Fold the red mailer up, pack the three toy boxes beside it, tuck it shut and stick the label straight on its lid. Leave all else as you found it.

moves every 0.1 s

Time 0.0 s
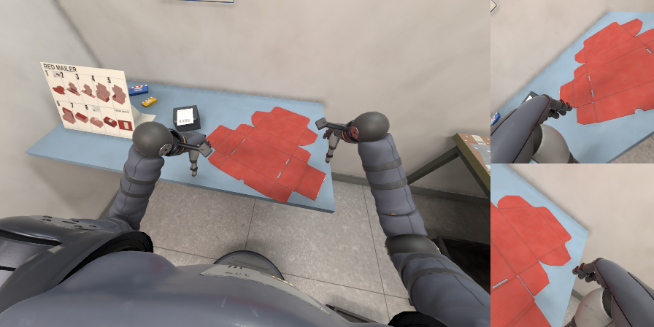C555 R576614351500600500524500597096t515488623i521606624m504606625r487607622l472604602e598607264 L463608333500600500476500403096t515512623i521394624m504394625r487393622l472396602e412618278

hold
L503500503500502500500e497497504
L508499509500505500500e491491511
L513499515500508500500e487485519
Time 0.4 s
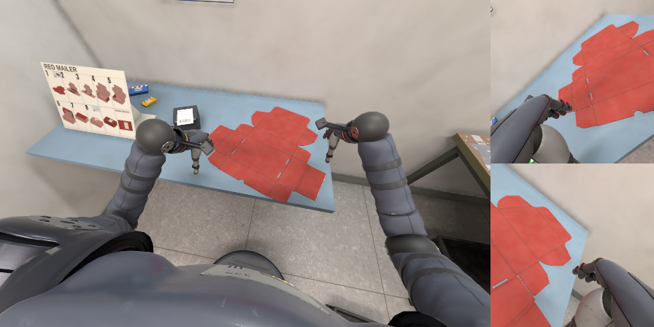C555 R576614351500600500524500597096t515488623i521606624m504606625r487607622l472604602e598607264 L465608336500600500471500404096t515512623i521394624m504394625r487393622l472396602e411617280

L518501520500511500500e488483522
L521502524500514500500
L522501527500515499500
L522501527500516499500
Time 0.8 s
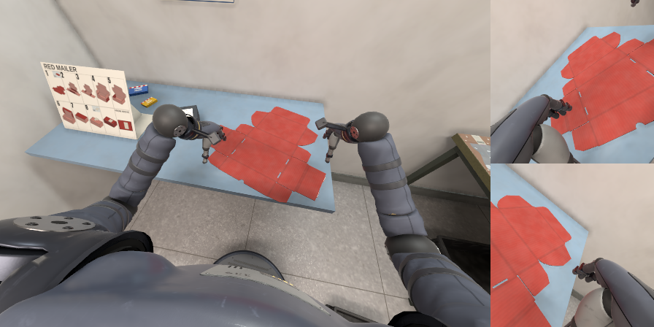C555 R576614351500600500524500597096t515488623i521606624m504606625r487607622l472604602e598607264 L474609346500600499453499412096t515512623i521394624m504394625r487393622l472396602e410611290

L522501526501516499500
L522502524501516499500
L522503522500516499500
L521504521500516500500
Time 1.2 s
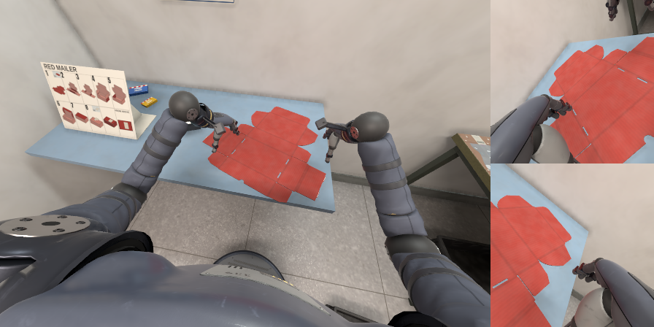C555 R576614351500600500524500597096t515488623i521606624m504606625r487607622l472604602e598607264 L483610356500600499433499425096t515512623i521394624m504394625r487393622l472396602e415608298

L520505520501516500500
L519505518501516499500
L518506517500515499500
L517506516500515499500
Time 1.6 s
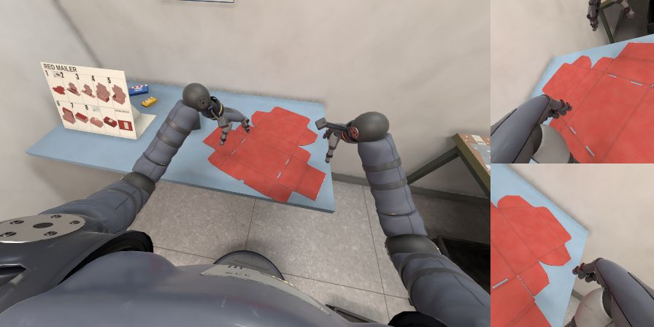C555 R576614351500600500524500597096t515488623i521606624m504606625r487607622l472604602e598607264 L491613364500600499418499443096t515512623i521394624m504394625r487393622l472396602e421606305

L517506514501516500500
L516506513501516500500
L515507512500516499500
L514508511500515499500
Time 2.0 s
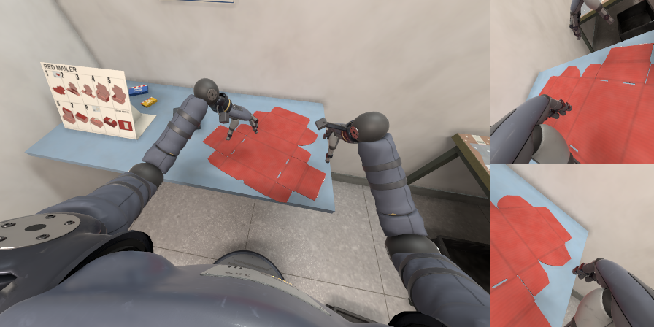C555 R576614351500600500524500597096t515488623i521606624m504606625r487607622l472604602e598607264 L497616370500600500407500464096t515512623i521394624m504394625r487393622l472396602e427602310

L513509510500515500500
L512509509501516500500
L511508508501516500500
L510509505500515500500
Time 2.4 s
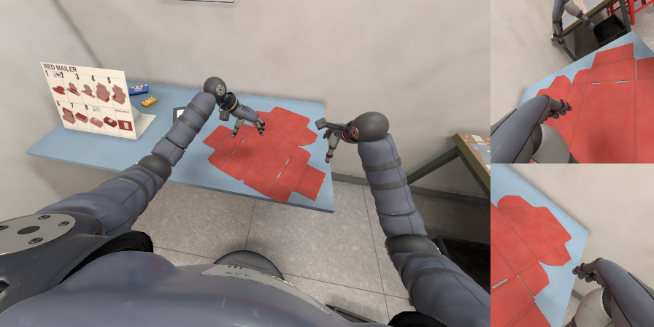C555 R576614351500600500524500597096t515488623i521606624m504606625r487607622l472604602e598607264 L502619374500600500401500487096t515512623i521394624m504394625r487393622l472396602e433599315

L509510504500515500500
L509511502500516499500
L508511501500516499500
L507514500500515500500
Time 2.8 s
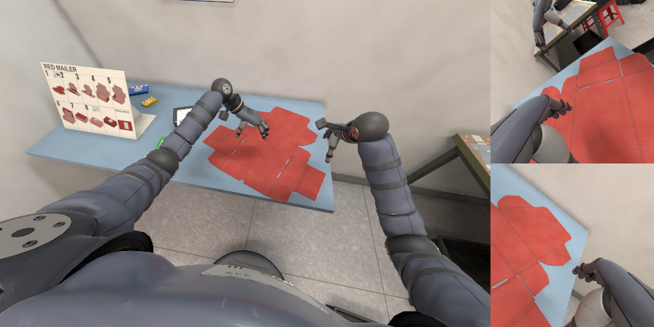C555 R576614351500600500524500597096t515488623i521606624m504606625r487607622l472604602e598607264 L506624375500600500401501510096t515512623i521394624m504394625r487393622l472396602e439596318

L506519499500515500500
L505525498500515500500
L503529499501514500500
L502526499501512500500
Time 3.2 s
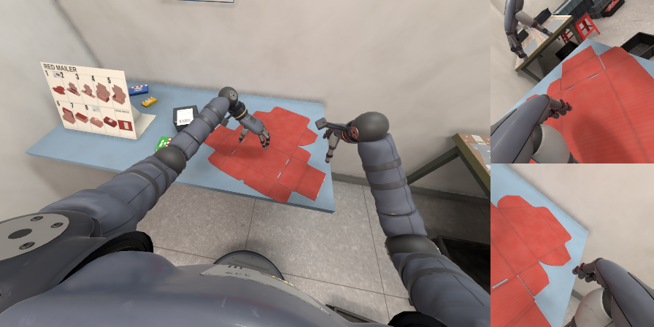C555 R576614351500600500524500597096t515488623i521606624m504606625r487607622l472604602e598607264 L508635374500600500405500531096t515512623i521394624m504394625r487393622l472396602e445595319

L502520499500509500500
L502513499500506500500
hold
hold
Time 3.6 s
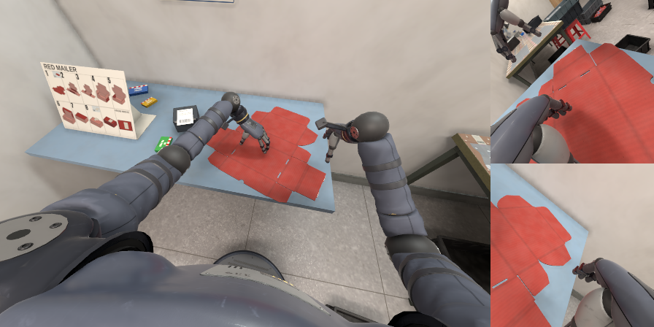C555 R576614351500600500524500597096t515488623i521606624m504606625r487607622l472604602e598607264 L509640374500600500408500538096t515512623i521394624m504394625r487393622l472396602e448594320

hold
hold
L500501500
L500503500
L500504500
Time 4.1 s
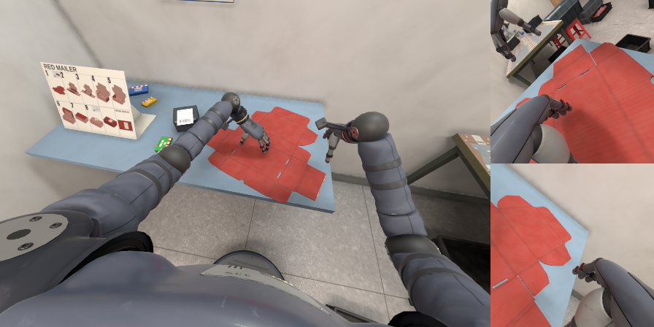C555 R576614351500600500524500597096t515488623i521606624m504606625r487607622l472604602e598607264 L509641374500600500408500538096t515512623i521394624m504394625r487393622l472396602e448594320

L500504500
L500504500
L500504500
L500504500
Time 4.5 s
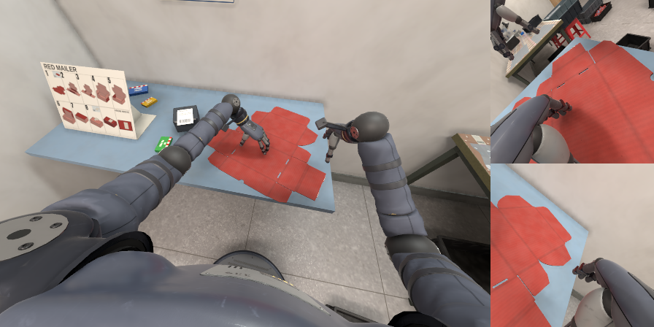C555 R576614351500600500524500597096t515488623i521606624m504606625r487607622l472604602e598607264 L509642374500600500408500538096t515512623i521394624m504394625r487393622l472396602e448594319

L500504500
L500504500
L500504500
L500504500
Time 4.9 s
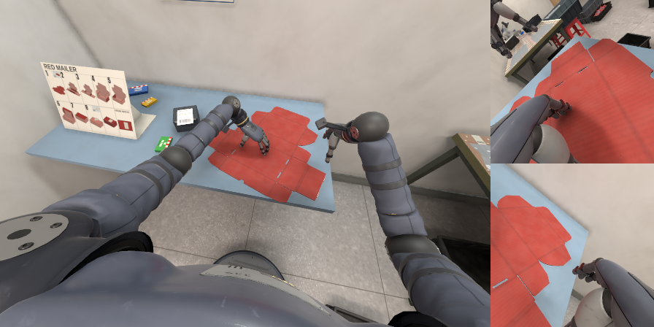C555 R576614351500600500524500597096t515488623i521606624m504606625r487607622l472604602e598607264 L509644374500600500408500538096t515512623i521394624m504394625r487393622l472396602e449595319

L500505499
L500505499
L500500500
hold
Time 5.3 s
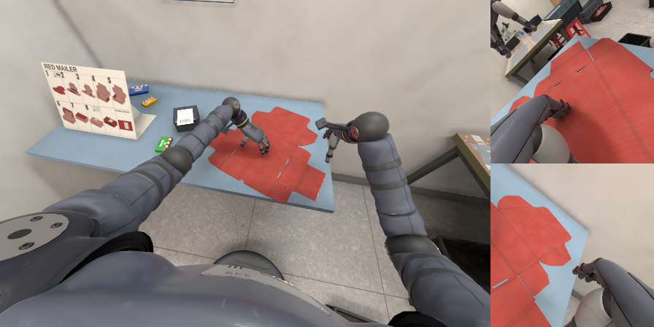C555 R576614351500600500524500597096t515488623i521606624m504606625r487607622l472604602e598607264 L509645374501600500408501538096t515512623i521394624m504394625r487393622l472396602e449595319

hold
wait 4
L499501500
L499503500
L500504500499500500500
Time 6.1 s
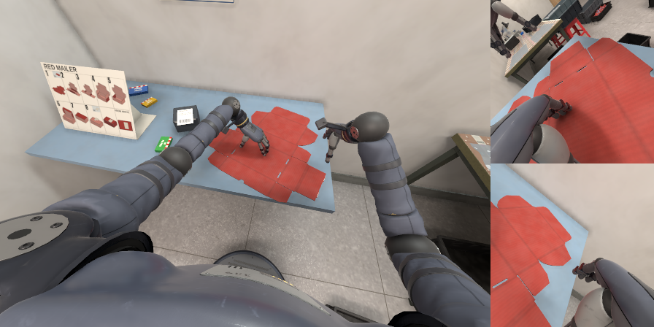C555 R576614351500600500524500597096t515488623i521606624m504606625r487607622l472604602e598607264 L509645374501600500408501538096t515512623i521394624m504393625r487393622l472396602e449595319

L500505500
hold
L500505499
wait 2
L501506499m500500501
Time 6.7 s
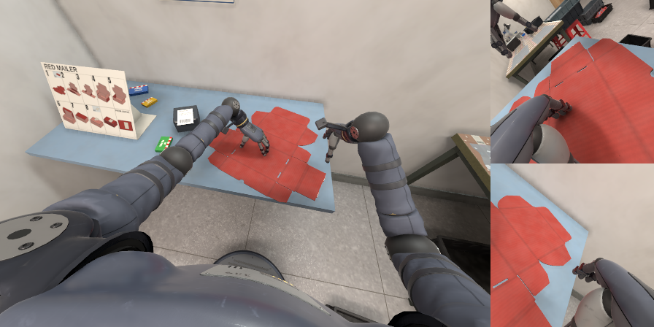C555 R576614351500600500524500597096t515488623i521606624m504606625r487607622l472604602e598607264 L509645374502600499408502538096t515512623i521394624m504394625r487393622l472396602e449595319

L503506498500498501500
L506506496500497501500
L508506494500496502500m499498501
L511506493500495502500
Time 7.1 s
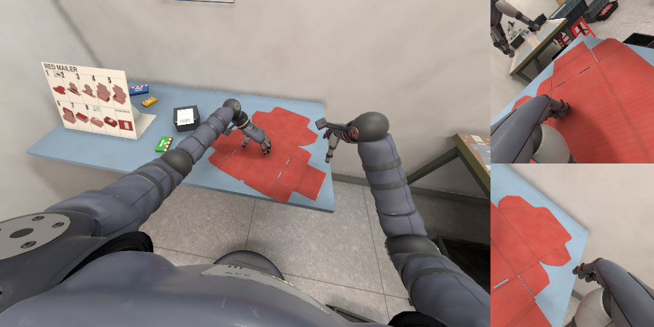C555 R576614351500600500524500597096t515488623i521606624m504606625r487607622l472604602e598607264 L512645373503600500406503534096t515513623i521394624m505397626r487393622l472396602e449597318

L512506492500494502500m499495501
L512506492500494502500t501498501m499494500
L511506492500494502500m499493500
L512506492500494502500
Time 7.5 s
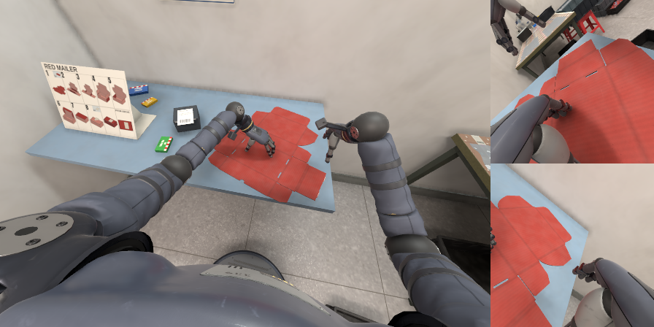C555 R576614351500600500524500597096t515488623i521606624m504606625r487607622l472604602e598607264 L516645370503600500403503525096t515512623i521394624m504395626r487393622l472396602e448600316

L512506492499495502500t500499500
L512506492499495502500m499496499
L512506491500494502500m500496499
L512506491500494502500
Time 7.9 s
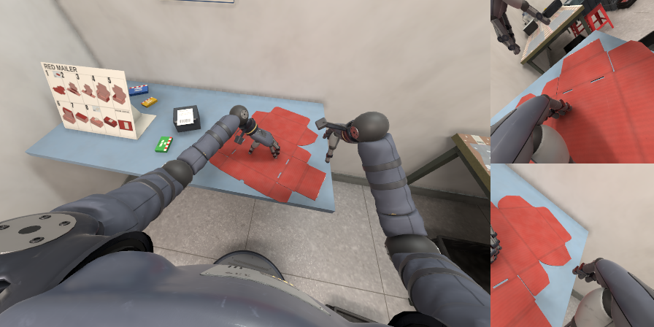C555 R576614351500600500524500597096t515488623i521606624m504606625r487607622l472604602e598607264 L521645367503600501401503517096t514513622i521394624m503392625r487393622l472396602e449603313

L512505491499494502500
L512505492499495502500m501498500
L511506493500495502500m501499501
L509506493500496502500t501498501
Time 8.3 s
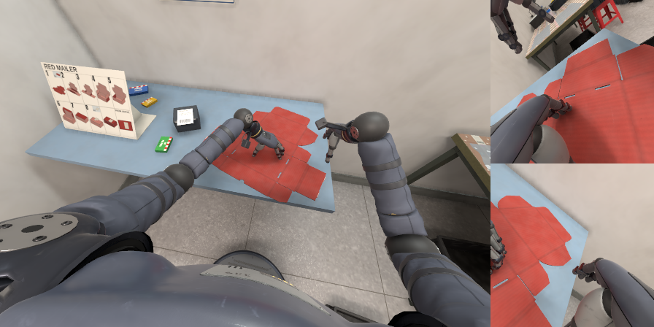C555 R576614351500600500524500597096t515488623i521606624m504606625r487607622l472604602e598607264 L525645365502600501400502509096t515513623i521394624m504392625r487393622l472396602e450605311

L507506494499497502500m501500501
L504506496t502498500
hold
Lm501500500
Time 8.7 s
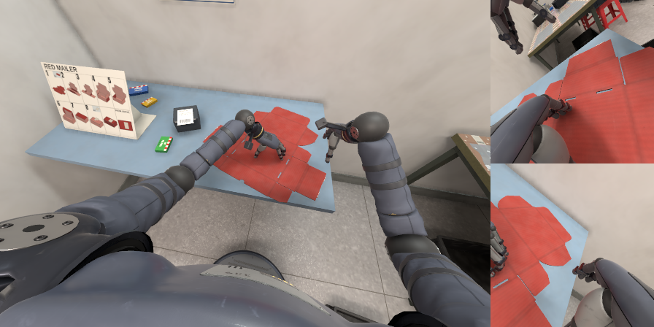C555 R576614351500600500524500597096t515488623i521606624m504606625r487607622l472604602e598607264 L526645364503600500400503507096t516511623i521394624m503393625r487393622l472396602e450606310

Lt501498500
hold
L501506498t500497501
Lt500497501m502500501
Ri499500500m500493500r500499500 Lt500496501m502500501
Ri497500500m500467494r500480501l501492504 Lt500497501
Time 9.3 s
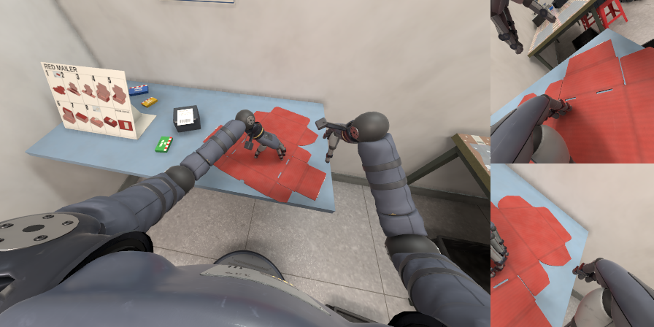C555 R576614351500600500524500597096t515488623i521606624m504602625r487606622l472604602e598607264 L527645364502600501400502506096t516510623i521394624m504393625r487393622l472396602e450606310

Ri495500500m501444473r501448487l503463506 Lt500498500m502500501
Ri495500500m502448456r502437457l507439486
Rm501471460r502457447l507445457
Rm501491478r502485460l504472453
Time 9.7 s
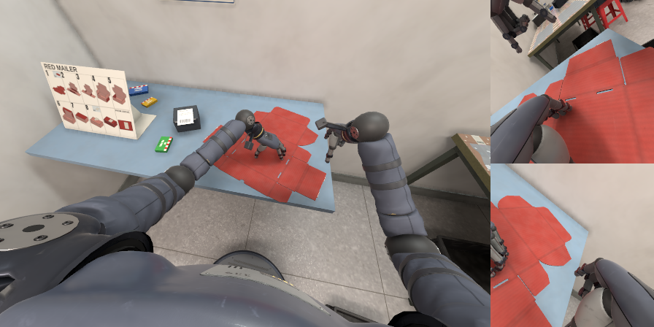C555 R576614351500600500524500597072t515488623i515605624m506544582r489540576l480539578e598607264 L527645364502600501400502506096t516509623i521394624m504393625r487393622l472396602e450606310

Rm501498493r501498486l501496471
Rm500500494r500500498l500501493 Lt499499501
Rm500500495r500500497l501501497
Rl500500498
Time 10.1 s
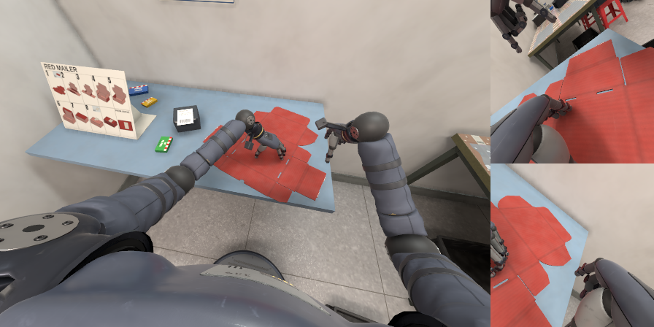C555 R576614351500600500524500597072t515488623i515605624m506544575r490540568l479539561e598607264 L527645364502600501400502506096t516509623i521394624m504394625r487393622l472396602e450606310

Rr500500498
Rr500500499
Rr500500499 Lt499499500
hold
hold
hold
Lm503500500
hold
hold
Lm502500501
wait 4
Lm501500501
hold
hold
hold
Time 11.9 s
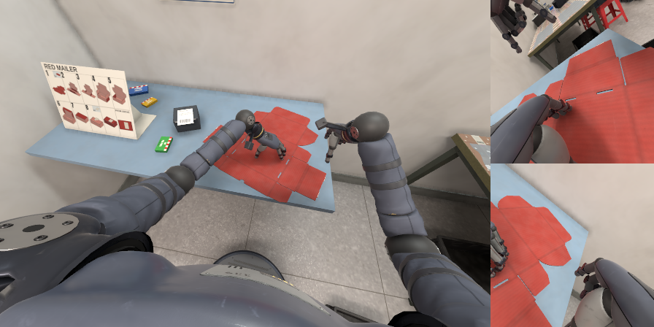C555 R576614351500600500524500597072t515488623i515605624m506543574r490540566l479539560e598607264 L527645364502600501400502506096t515509623i521394624m504393625r487393622l472396602e450606310

hold
hold
hold
hold
Lt500499500m501500500
hold
hold
hold
hold
hold
Lm501501501
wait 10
Lm501502501
hold
R498500498t500507502i500487502
R492500492500501500500t500512501i500483498 L499504499
R485501484501502500500t500511501i500484496 L499501499499502501500m500502502
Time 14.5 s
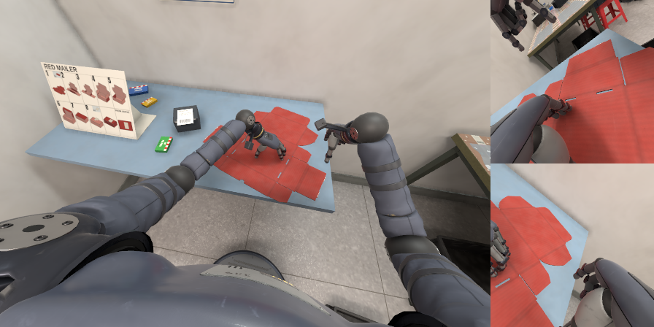C555 R575614350500600500524500597060t515494625i515594625m506543574r490540566l479539560e598608264 L527645364502600500400502507096t515509623i521394624m504393625r487393622l472396602e450606310

R478501478502503499500t500510499i500488487 L498497499
R472501474502503499500t500509495i501488485 L497495500500503501500t500499500
R469501472502503499500t500511488i501489488 L497495501500503501500t500502500m500501500
R469502472502503499500t500512483i501490494 L496496501500503500500t500504500m500499499
